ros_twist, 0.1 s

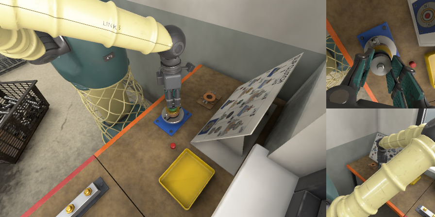R 601 22 143, 1 -1 -100, 78 -62 1, 36. Base. Camera 874 -261 588, -47 40 -79, 71 70 -7

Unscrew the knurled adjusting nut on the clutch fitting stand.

twist: {linear: {x: 0.000, y: 0.000, z: 0.000}, angular: {x: 0.00, y: 0.00, z: 0.00}}
gripper: {position: 0.057}
cmd_vel: {linear: {x: 0.000, y: 0.000}, angular: {z: 0.00}}
